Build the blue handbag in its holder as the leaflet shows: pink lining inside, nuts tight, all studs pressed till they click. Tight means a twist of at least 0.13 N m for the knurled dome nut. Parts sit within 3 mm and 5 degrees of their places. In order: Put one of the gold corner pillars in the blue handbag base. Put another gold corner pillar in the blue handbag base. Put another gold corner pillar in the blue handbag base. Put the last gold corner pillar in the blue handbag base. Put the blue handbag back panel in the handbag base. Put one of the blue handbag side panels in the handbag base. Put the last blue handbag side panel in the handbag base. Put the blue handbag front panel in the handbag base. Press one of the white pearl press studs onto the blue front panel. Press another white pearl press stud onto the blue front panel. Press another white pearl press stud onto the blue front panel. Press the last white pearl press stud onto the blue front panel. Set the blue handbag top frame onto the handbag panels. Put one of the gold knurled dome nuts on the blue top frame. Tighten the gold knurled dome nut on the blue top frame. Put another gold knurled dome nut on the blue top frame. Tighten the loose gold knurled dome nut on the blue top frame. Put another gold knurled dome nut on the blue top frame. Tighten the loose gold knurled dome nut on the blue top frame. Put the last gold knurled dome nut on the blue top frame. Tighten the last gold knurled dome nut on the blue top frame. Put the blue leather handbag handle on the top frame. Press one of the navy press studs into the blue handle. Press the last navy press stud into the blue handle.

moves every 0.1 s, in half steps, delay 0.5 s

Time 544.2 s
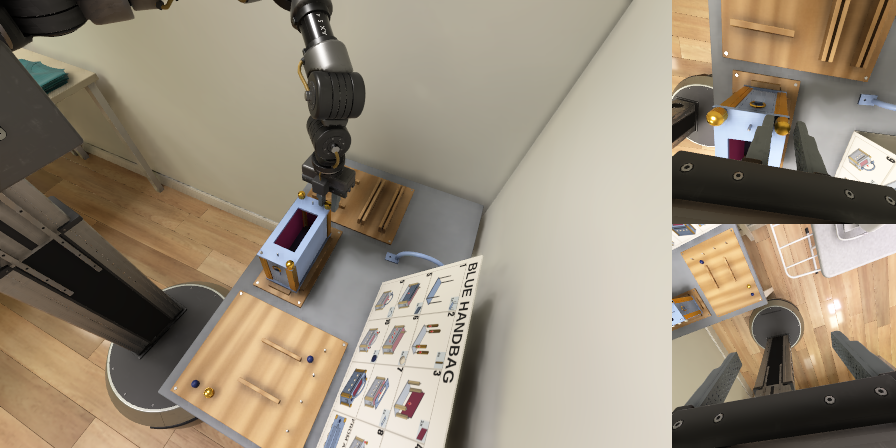C555 R399563248500600500446500416110e361481198 L498655365500600500592500460025e484550413

L499500502500374500500e498506503
L499500502500372500500
L498498499500372500500
L500500500499372502500
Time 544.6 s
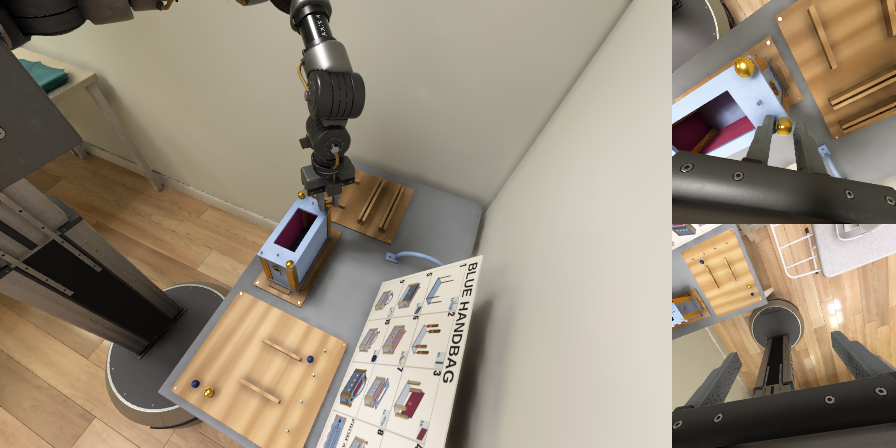C555 R399563248500600500446500416110e361481198 L498655365500600500582500557025e483552414

L500500500499374502500e499502502
L500500500500372500500
L498500499502372501500
L498500499500372500500
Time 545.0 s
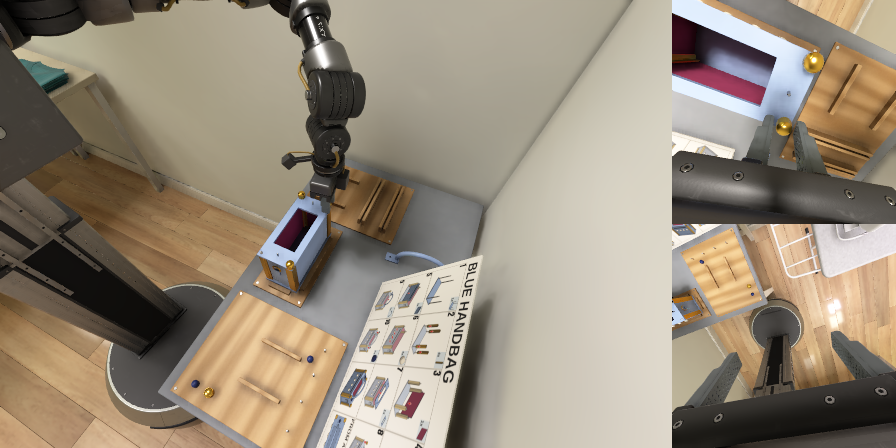C555 R399563248500600500446500416110e361481198 L498655365500600500508500600025e483554415

L500500500499372502500
L500500500499372502500
L500500500500372500500e500502500
L500500500500372500500
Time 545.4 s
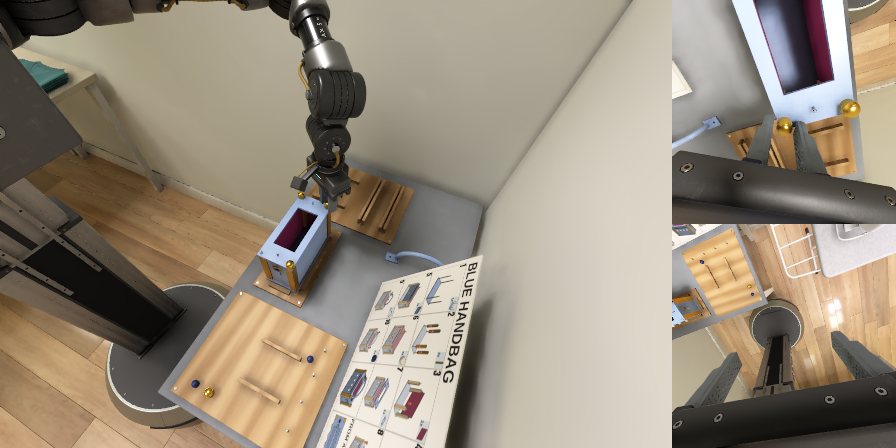C555 R399563248500600500446500416110e361481198 L498655365500600500436500577025e482554415

L500498500500374500500
L500500500499372502500
L500500500499372502500
L500500500499372502500e499502502
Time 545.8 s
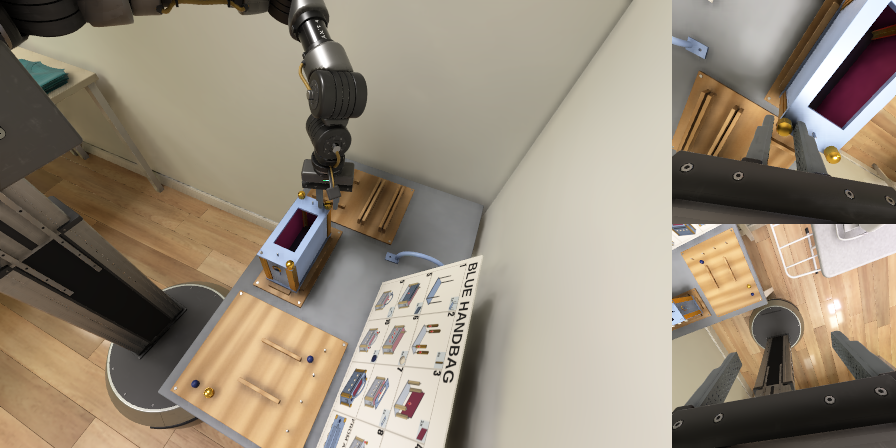C555 R399563248500600500446500416110e361481198 L498655365500600500401500487025e482557416

L500500500500380500500
L498498499500424500500
L498500499500468500500
hold
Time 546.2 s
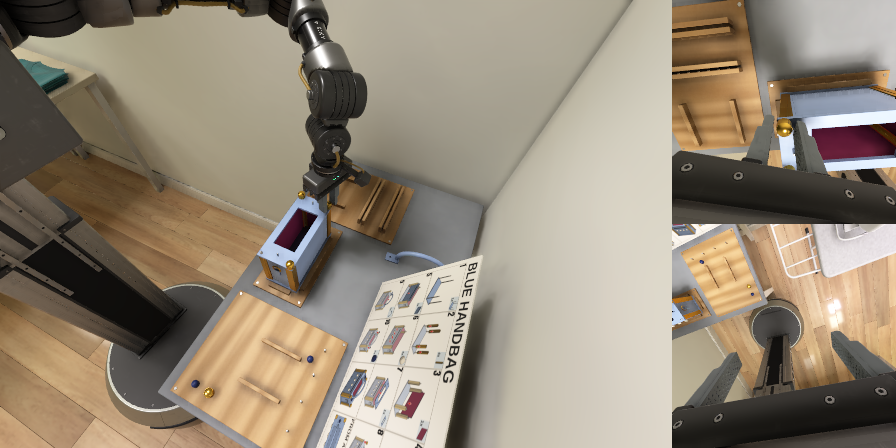C555 R399563248500600500446500416110e361481198 L498655365500600500448500415025e481559417

L500500500
hold
L500500500500524500482
L500500500500568500500
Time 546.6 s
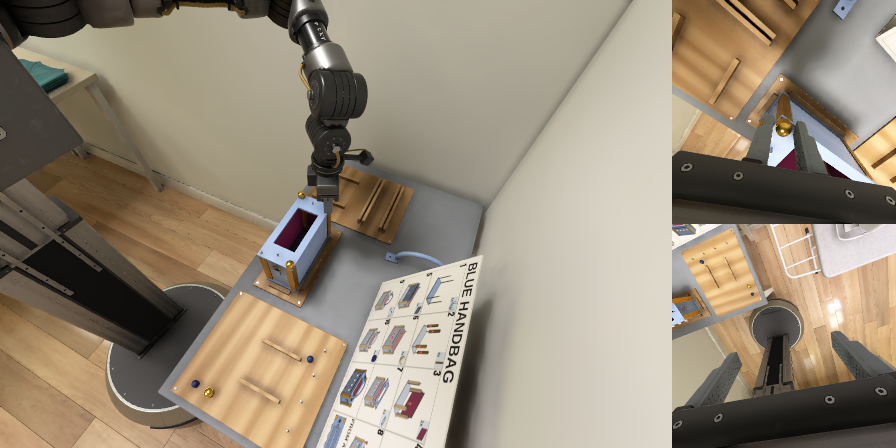C555 R399563248500600500446500416110e361481198 L498655365500600500501500400025e481559417

L500500500500604500500
L500500500500618500500
L500500500500618500500e504486498
L500500500501618498500
L500500500501618498500
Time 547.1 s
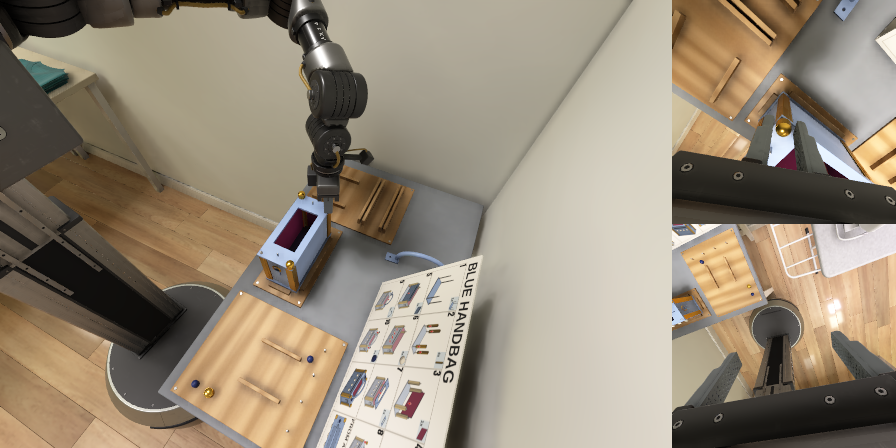C555 R399563248500600500446500416110e361481198 L498655365500600500491500400020e481559417

L500498500501620498500
L500498500500620500500
L502500501501618498500
L502498501501618498500e503488499
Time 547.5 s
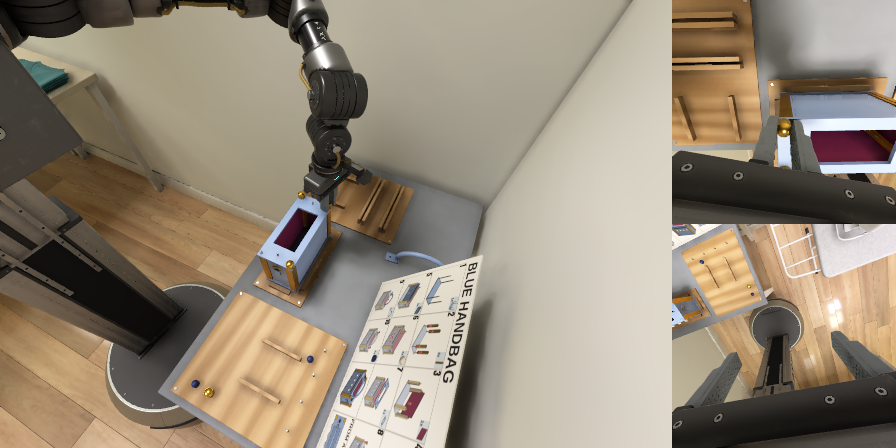C555 R399563248500600500446500416110e361481198 L498655365500600500422500438017e482557416

L502498501501620498500
L502498501500620500500
L502498501500620500500
L502498501499620497500e502490497
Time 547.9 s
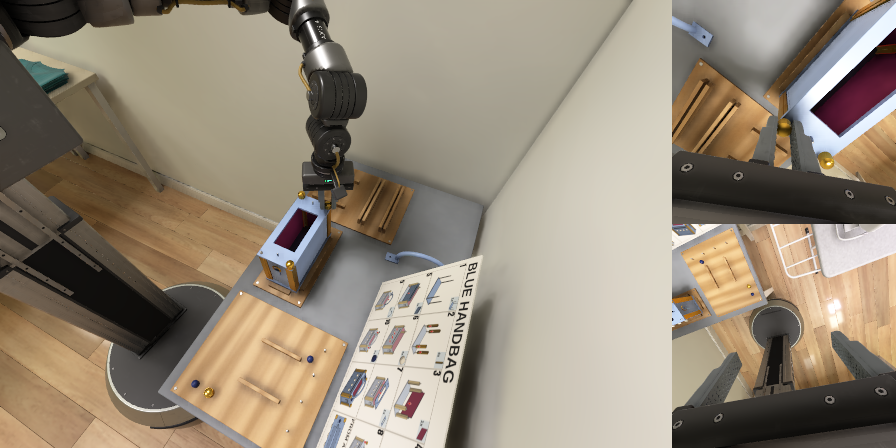C555 R399563248500600500446500416110e361481198 L498655365500600500400500506017e482557416

L502498501499618497500
L503498499499618497500
L503498499500618500500
L503498499500618500500e504490493
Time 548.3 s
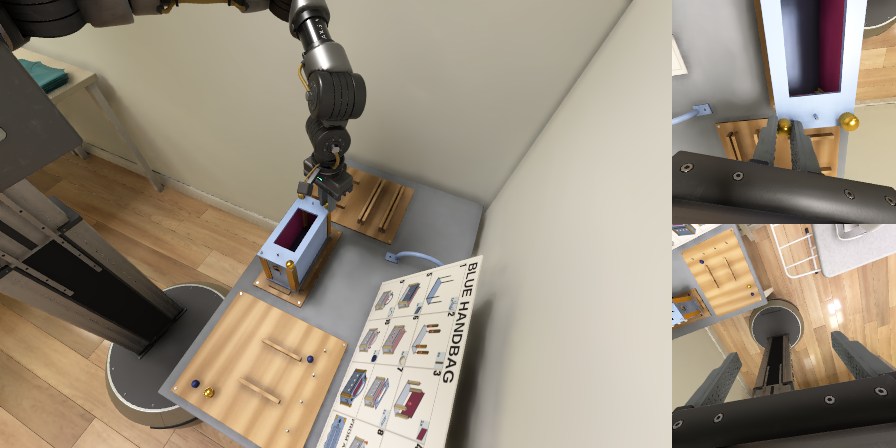C555 R399563248500600500446500416110e361481198 L498655365500600500437500578017e482555415

L501498498500618500500
L500498500499620497500
L500498500499618497500
L501498498500620500500e504490493
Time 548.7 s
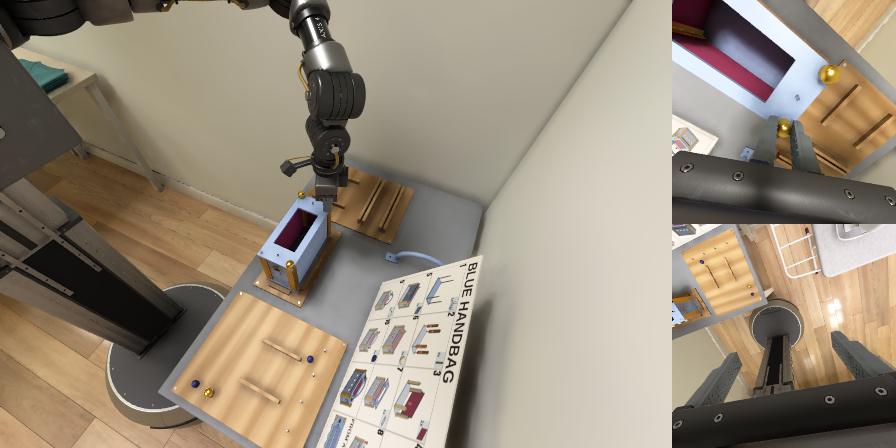C555 R399563248500600500446500416110e361481198 L498655365500600500515500599017e483554415

L500500500500620500500
L500500500500620500500
L500500500501622498500e504488493
L500500500500596500500
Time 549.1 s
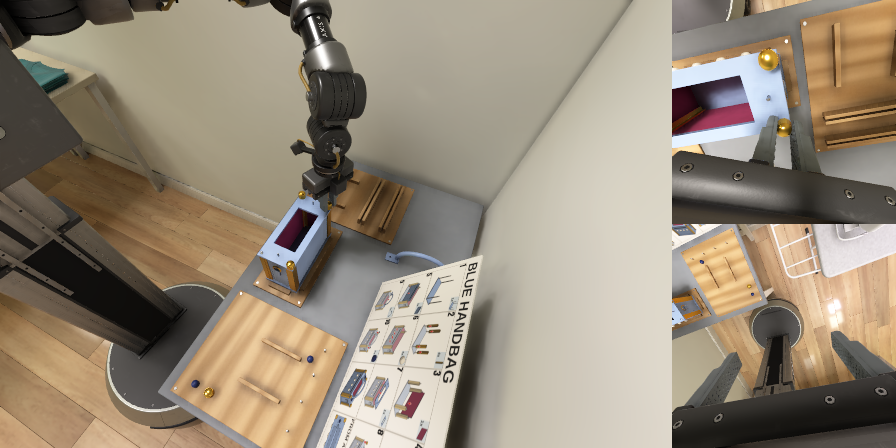C555 R399563248500600500446500416110e361481198 L498655365500600500583500556017e483552414

L502500501500550500500
hold
hold
hold
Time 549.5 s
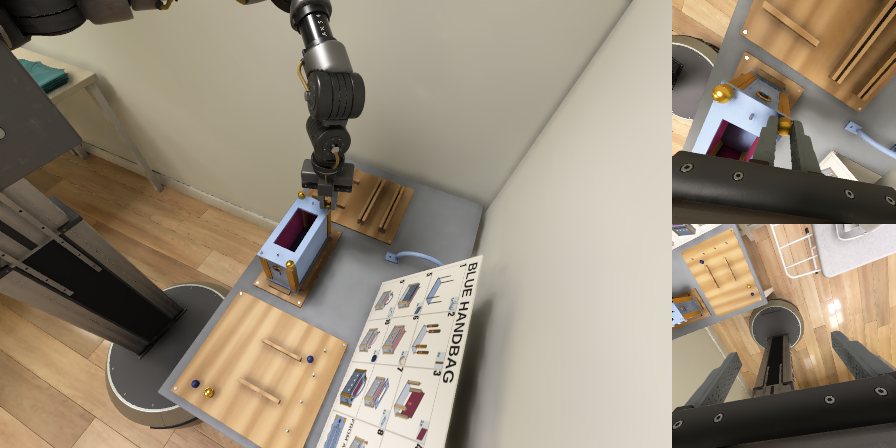C555 R399563248500600500446500416110e361481198 L498655365500600500597500477017e484551413

L500500500500544500500
L500500500501580498500
L500500500500566500500
L501500498500528500500
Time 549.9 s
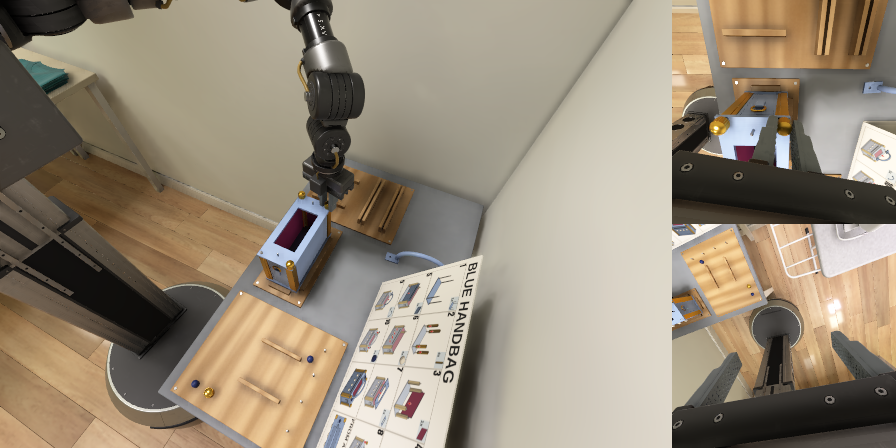C555 R399563248500600500446500416110e361481198 L498655365500600500579500438017e484549412

hold
hold
L500500500498502499515
L500500500498502499508
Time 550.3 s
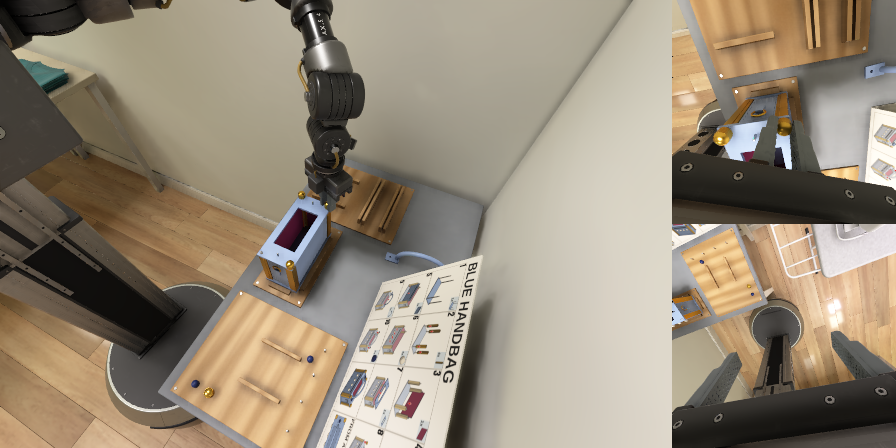C555 R399563248500600500446500416110e361481198 L498655365500600500559500420017e484549412

hold
hold
L500490500500498500500
L500472500
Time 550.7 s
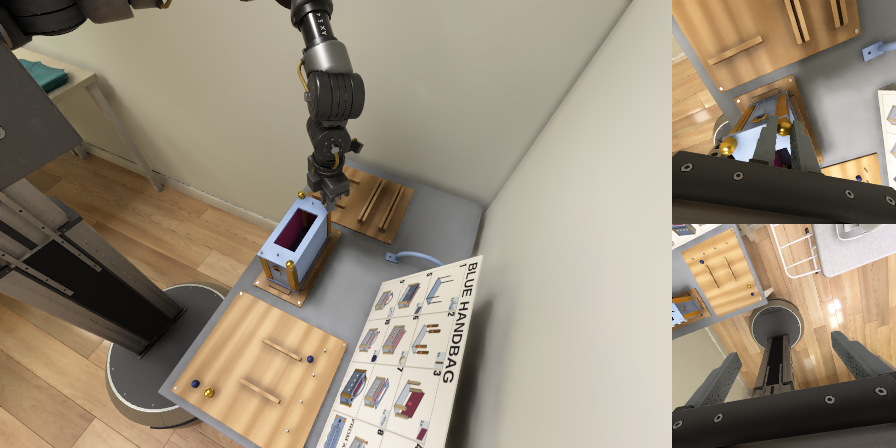C555 R399563248500600500446500416110e361481198 L498655365500600500549500413017e485549412

L496448495500486500500
L491428487500466500500
L477434462502448501500e509466487
L455462426502436501500e526482445
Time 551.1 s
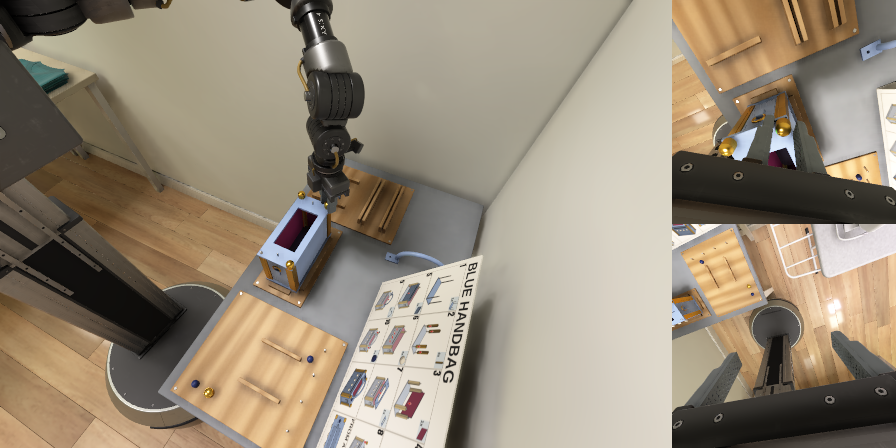C555 R399563248500600500446500416110e361481198 L498655365500600500549500413025e484549413

L437488398502432501500e538494411
L430500386502430501500e541508396
L431502385499430502500e536510385
L429506388499430502500e529512374
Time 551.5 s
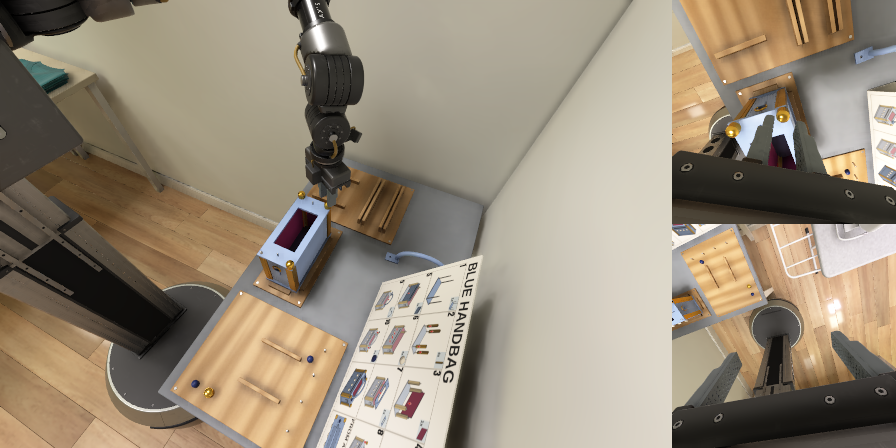C555 R399563248500600500446500416110e361481198 L498646364500600499558499418025e483545415

L431514392500430500500
L432526395500430500500
L434540396499430502500
L439554399497430501500
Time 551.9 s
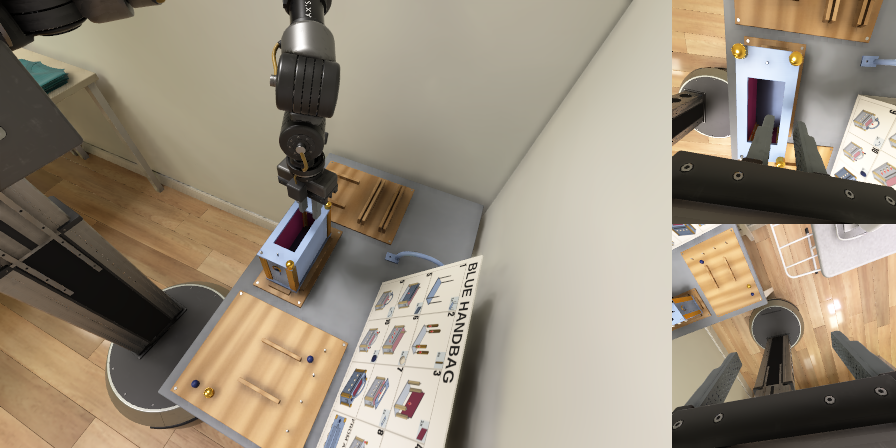C555 R399563248500600500446500416110e361481198 L487641346500600500588500452025e490543400

L439562399498430499500
L438564401500430500500
L438562401500430500500e461562387
L439562402498430499500e453562396
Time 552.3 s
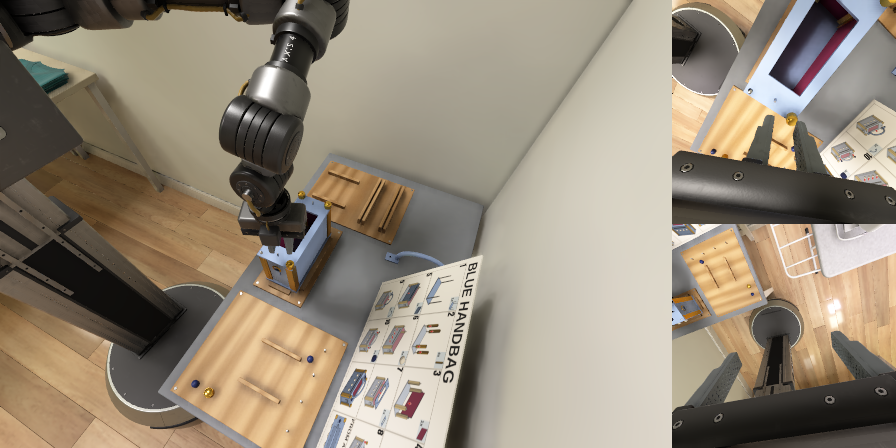C555 R399563248500600500446500416110e361481198 L473644324500600500600500499025e494547373

L439564402498430499504e444564402
L439564402498430499500
L443560404500434500500
L446558411500438500500
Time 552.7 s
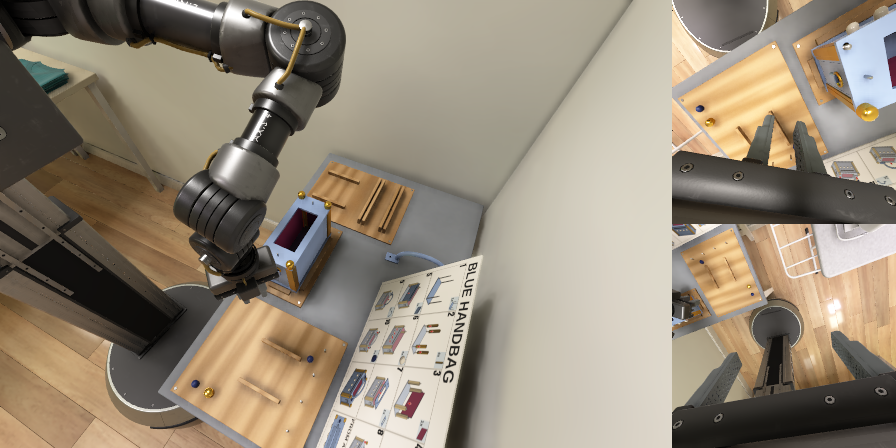C555 R400563248500600500446500416110e361481198 L460656303500600500589500546025e490560349

L456548427498448499500
L469532449498462499500
L483518470498478499500
hold
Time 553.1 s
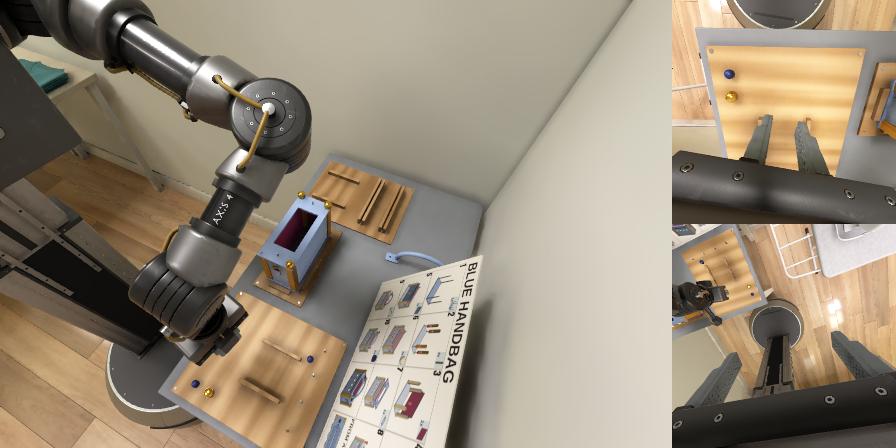C555 R399563248500600500446500416110e361481198 L448669284500600500557500582028e479573328

hold
hold
hold
L500516500
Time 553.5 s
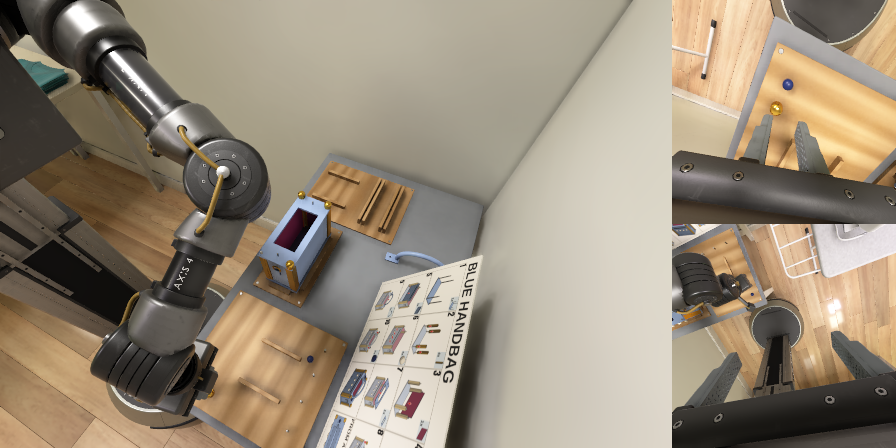C555 R399563248500600500446500416110e361481198 L438679267500600500521500598029e464583314

L500534500
L498544499
L498540499
L498526499
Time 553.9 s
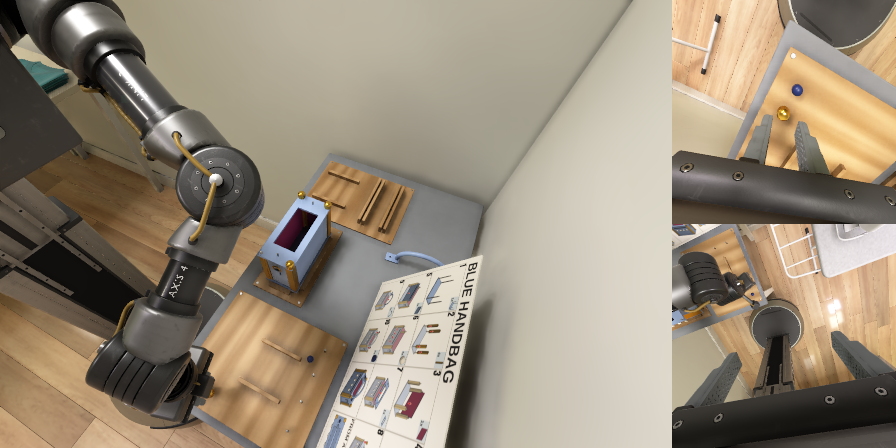C555 R399563248500600500446500416110e361481198 L438679267500600500519500598029e464584314

L502510501500500500471
hold
hold
hold
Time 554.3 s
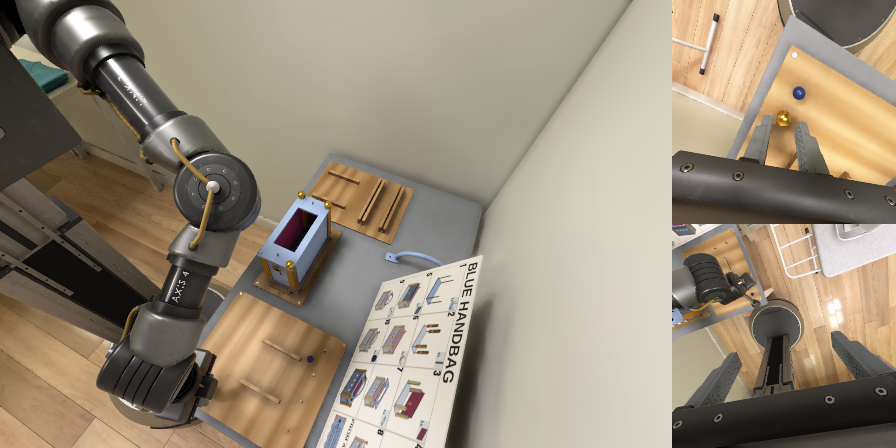C555 R399563248500600500446500416110e361481198 L438686267500600500519500598029e461588314

hold
hold
L499496502
L499480502
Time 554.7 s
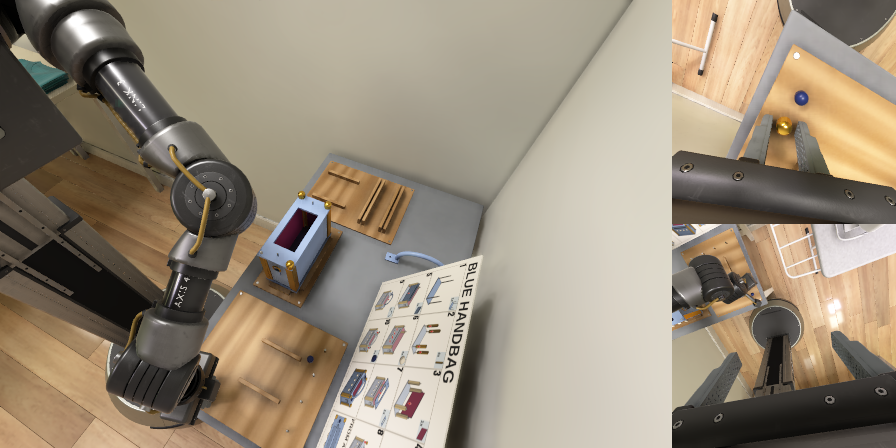C555 R399563248500600500446500416110e361481198 L438688267500600500519500598025e461589314

L501462506500494500500
L511450531500466500500
L522448559500436500500e555486559
L533446585500410500500e566482578
L538442600499394502500e575450579
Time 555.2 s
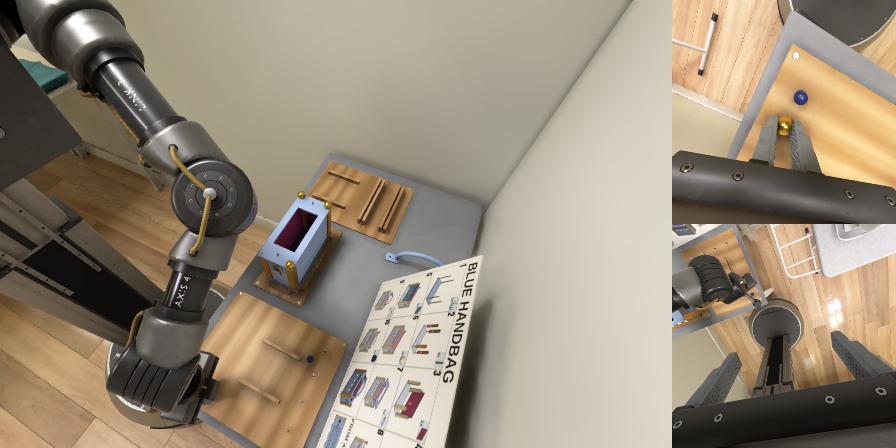C555 R399563248500600500446500416110e361481198 L438688267500600500519500598017e461589314

L540440611501384503500e576426577
L542438617502378504500e571414581
L542438617503376502500e560428591
L540438616502378501500e552428597
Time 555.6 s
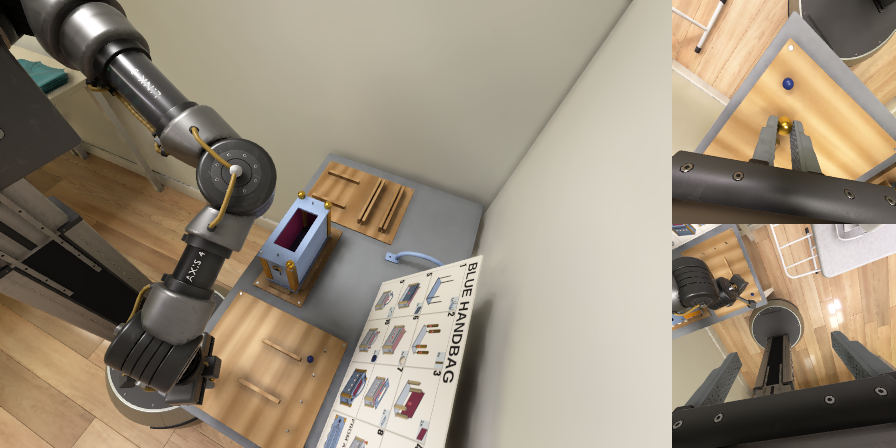C555 R399563248500600500446500416110e361481198 L440678274501600499490501599017e468586320

L540436619502376501500e545436612
L540438616501378503500e534442621
L537444605501390503500e521458620
L533450590502402501500e514460608
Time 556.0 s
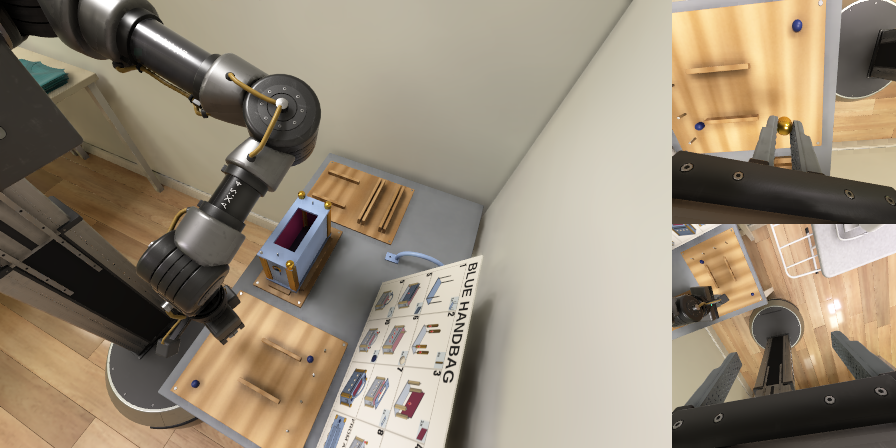C555 R399563248500600500446500416110e361481198 L449666296500600499421501561017e483573337

L523466564502430501500e506462573
L515478543502452501500e504458543
L508488521500476500500e500474519
Le500488507
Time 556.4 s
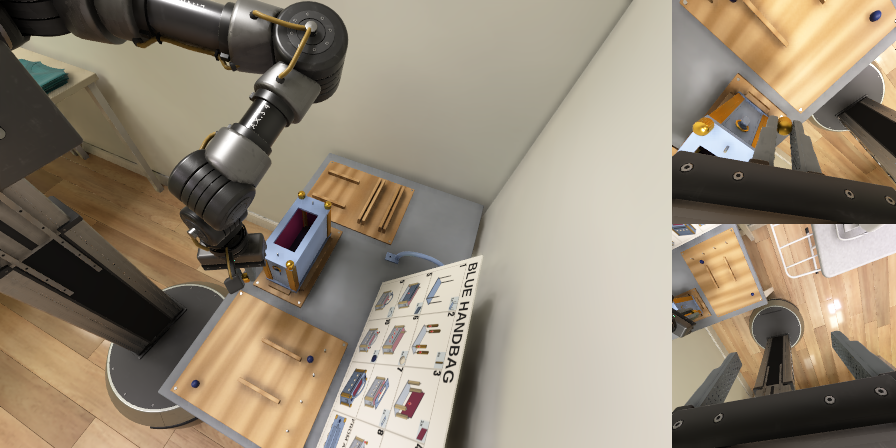C555 R399563248500600500446500416110e361481198 L457653319500600499402500481017e492561358

hold
hold
L500510500500492500500
L499522502500484500500
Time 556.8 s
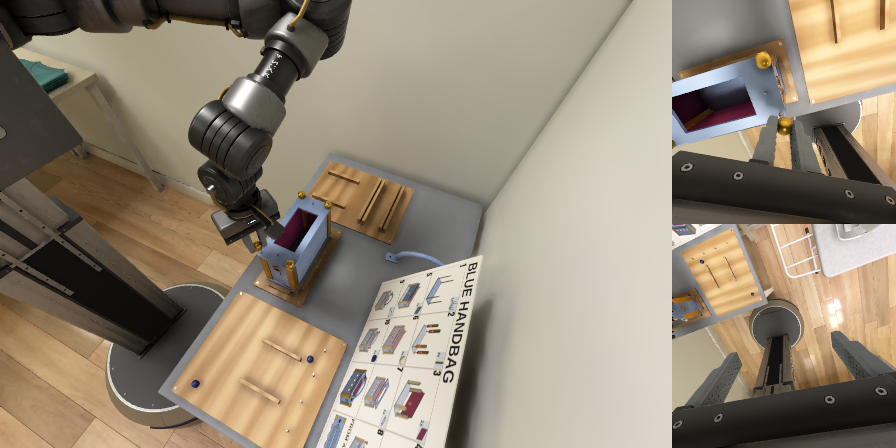C555 R399563248500600500446500416110e361481198 L461647331500600500420500440017e494552375

L497532501500480500500
L497532501500480500500
L500528500
L500520500500502500500
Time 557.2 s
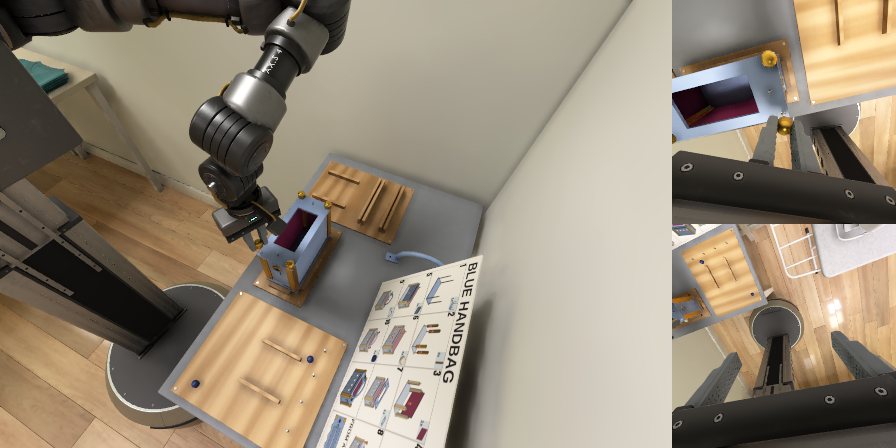C555 R399563248500600500446500416110e361481198 L462647332500600500422500438017e494551376

L502512501500548500500
L502504501500594500500e500498500
L502504501500622500500
L502504501500628500500
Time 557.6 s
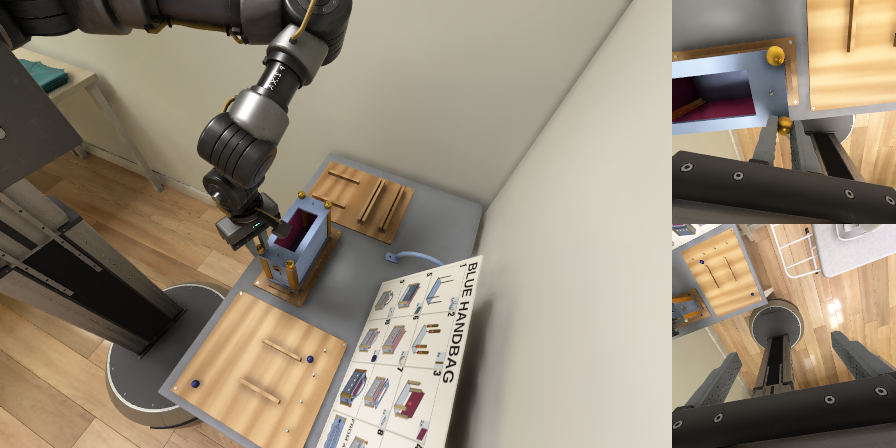C555 R399563248500600500446500416110e361481198 L461653332500600500430500429017e493555376

L502504501500628500500e502492497
L502504501501628498500
L503504499499628497500
L503504499500628500500
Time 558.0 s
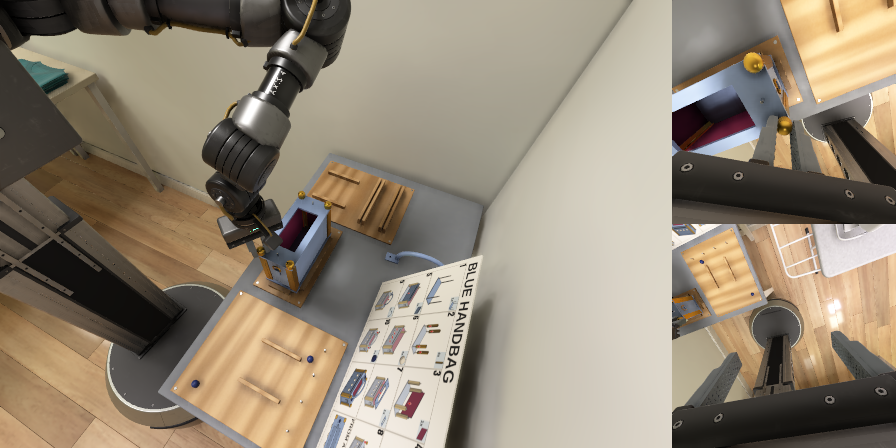C555 R399563248500600500446500416110e361481198 L461654332500600500407500463017e493557376

L503504499500630500500e501496498
L503504499500628500500
L503504499498628499500
L504504498498628499500e500494496
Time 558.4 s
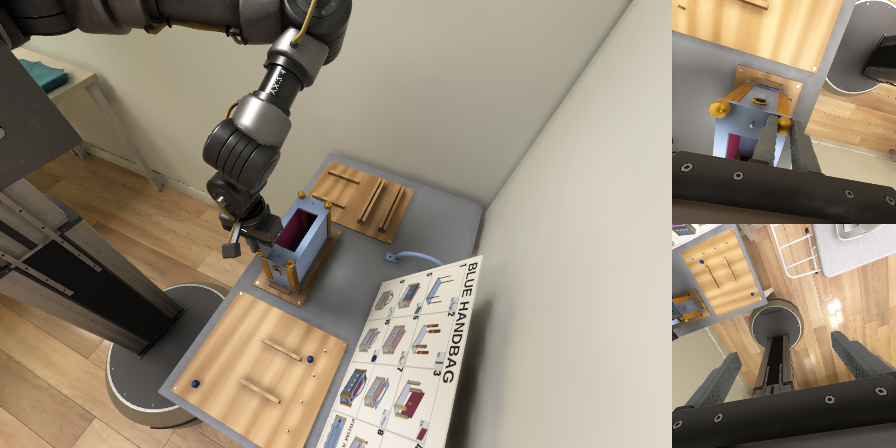C555 R399563248500600500446500416110e361481198 L462654332500600500413500549017e493555375

L502504497499630497500
L502504497499630497500
L502504497500628500500
L501504498500628500500e502492494
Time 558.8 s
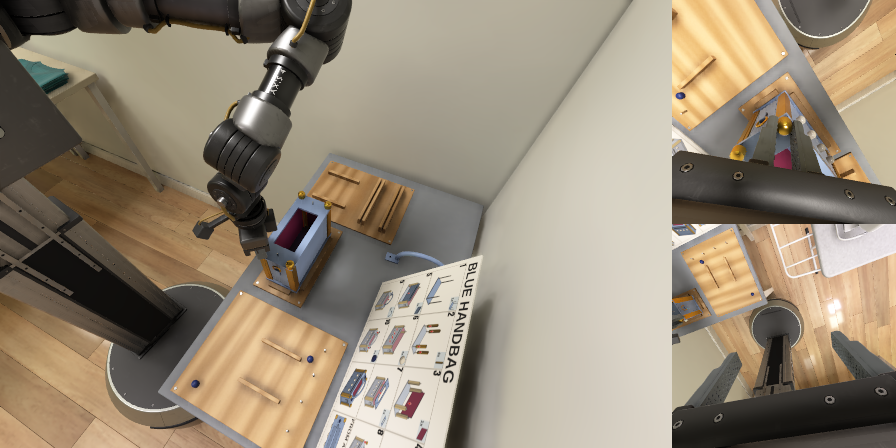C555 R399563248500600500446500416110e361481198 L462654332500600500483500599017e493555375

L499504497498628499500
L499504497498630499500
L499502497500630500500
L499502497500630500500e499496490
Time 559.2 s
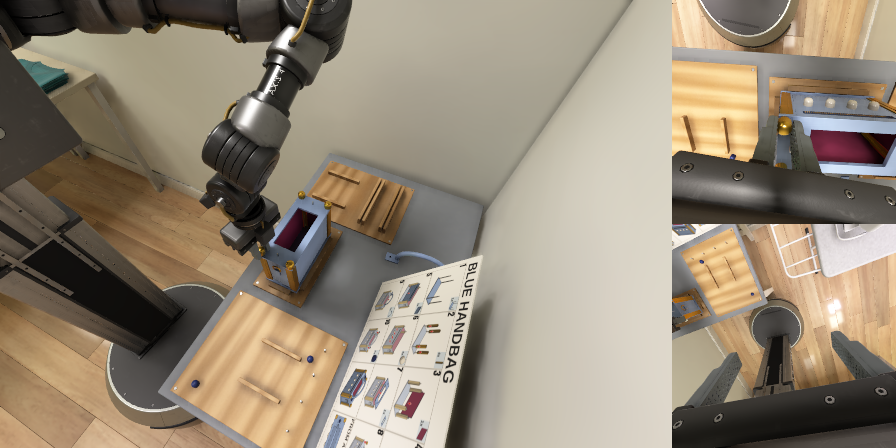C555 R399563248500600500446500416110e361481198 L462654331500600500567500575017e493554374

L498502499500628500500
L498502499498628499500
L498502499498630499500e499496497
L497502501500630500500
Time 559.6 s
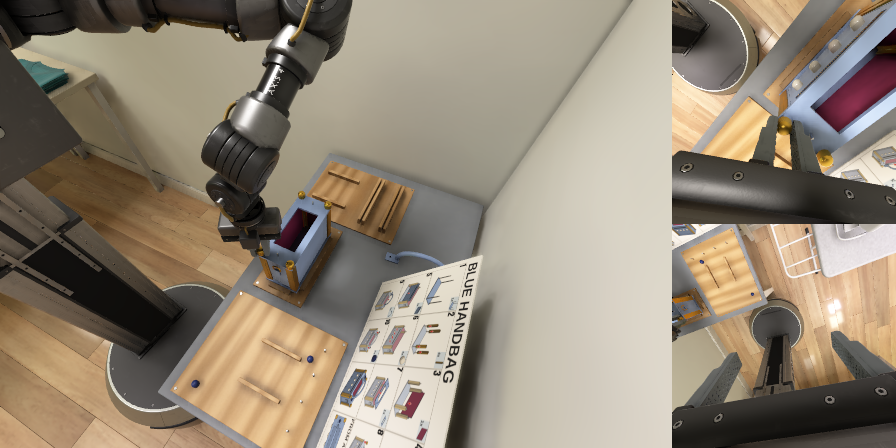C555 R399563248500600500446500416110e361481198 L462654331500600500600500495017e494553372

L499502502500628500500
L499502502500612500514e499496497
L502502501500528500508
L503502499500438500500
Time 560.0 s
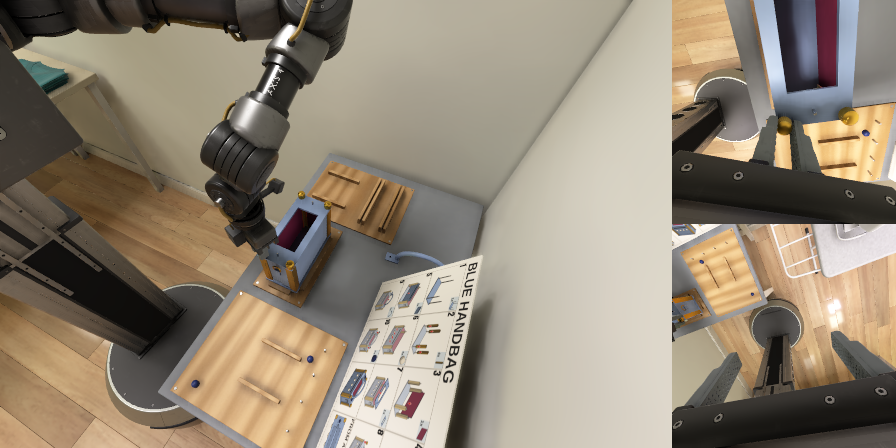C555 R399563248500600500446500416110e361481198 L461654331500600500559500419017e494552372

L503500499500386500500e501502503
L502498501500372500500
L500498500500370500500
L500500500500372500500
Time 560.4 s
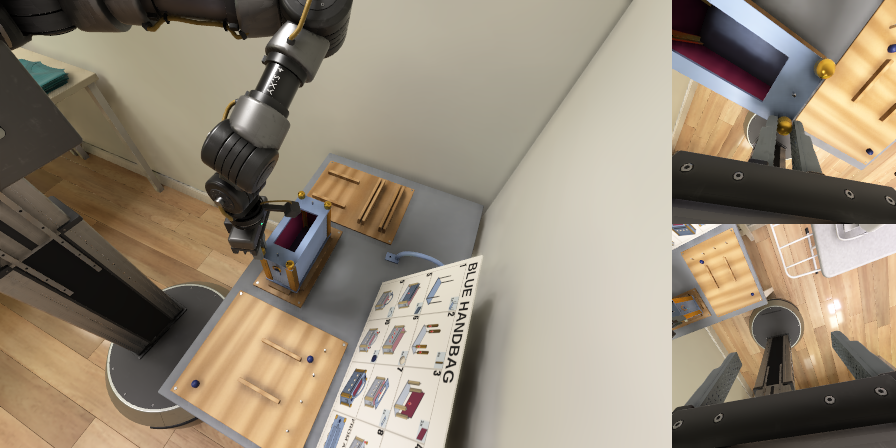C555 R399563248500600500446500416110e361481198 L461654332500600500484500401025e494551371

L500500500500374500500e501504503
L500500500500374500500
L500500500499372502500
L500500500499374502500e498504506
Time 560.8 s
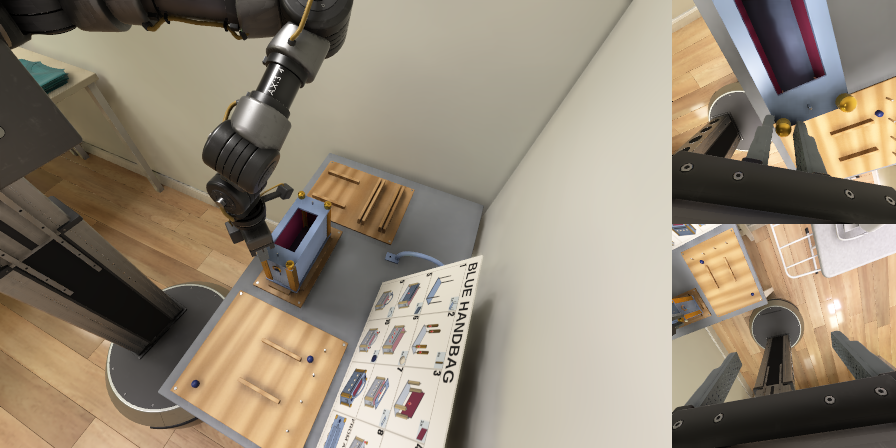C555 R399563248500600500446500416110e361481198 L462654332500600500557500418025e494551371

L499500502500372500500
L498500499500372500500
L498500499500372500500e500504500
L500500500500372500500
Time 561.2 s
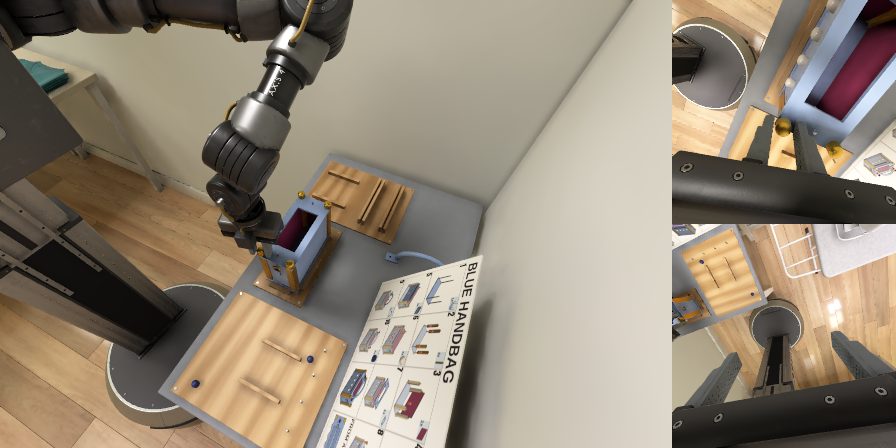C555 R399563248500600500446500416110e361481198 L462654331500600500600500492025e494552372

L500498500500372500500
L500500500500372500500
L500500500500372500500e501504503
L500500500501372503500
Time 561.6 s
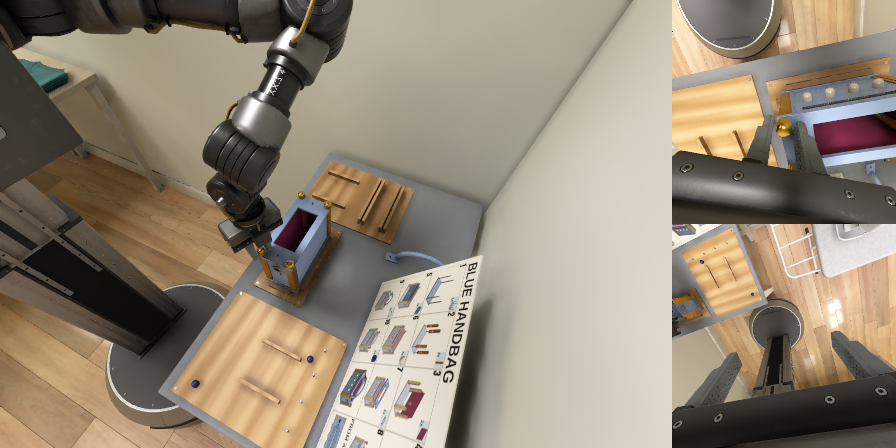C555 R399563248500600500446500416110e361481198 L462655332500600500569500572025e493554374

L500500500499374502500
L500500500500372500500e500502500
L500500500500372500500
L500500500500374500500
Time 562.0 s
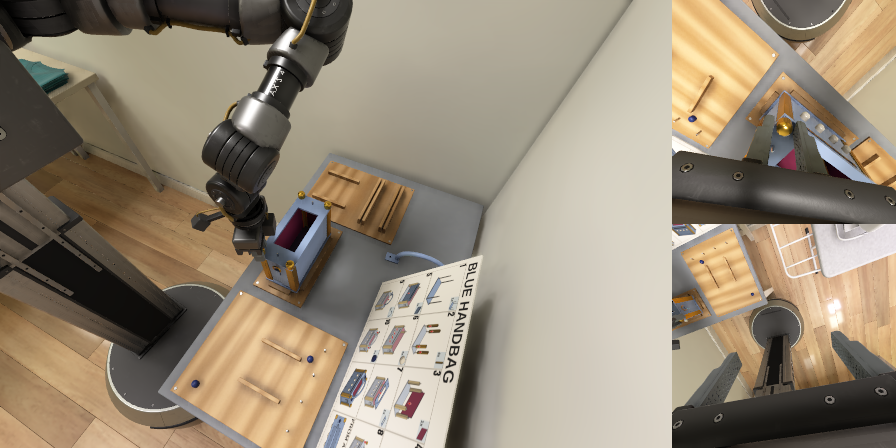C555 R399563248500600500446500416110e361481198 L462654332500600500476500597025e493555374

L500500500502372501500
L500500500501372503500e499502502
L500500500499374502500
L499500502500380500500
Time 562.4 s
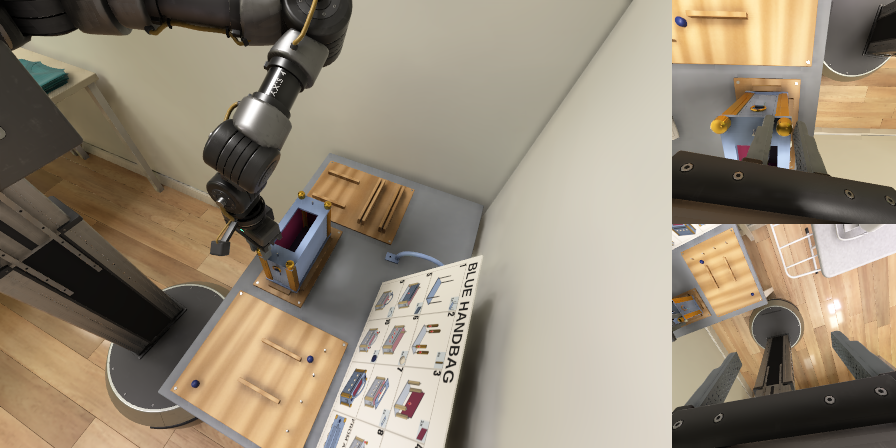C555 R399563248500600500446500416110e361481198 L462654332500600500415500552025e493556375

L499500502500422500500
L498500499500468500500
hold
L501500498500500500500
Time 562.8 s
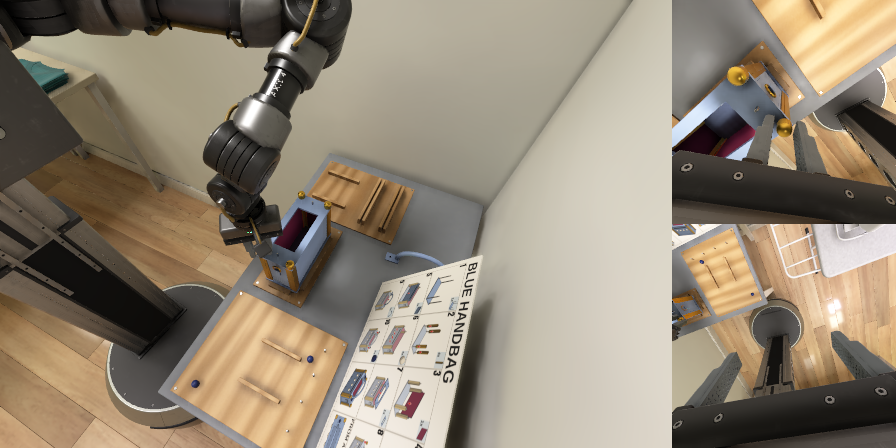C555 R399563248500600500446500416110e361481198 L462655332500600500410500456025e493557376

hold
L500498500500526500489
L499498502500574500500e500492493
L500500500500612500500
